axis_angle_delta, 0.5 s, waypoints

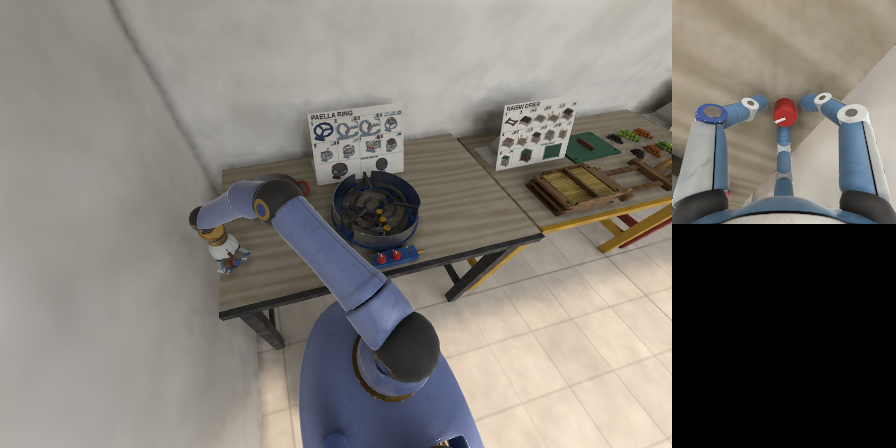R 502 383 17, 0 0 -100, 2 100 0, 43, tips 0 -30 146, 26 15 146, -26 15 146. Base. Camera 11 133 809, 57 -15 -81, -25 -97 0

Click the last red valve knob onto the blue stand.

position: 0.0 0.0 0.0; gripper: 2.8; thumb: 0.0 0.7 0.0; index: -0.7 -0.4 0.0; middle: 0.7 -0.4 0.0
base: 0.0 0.0 0.0
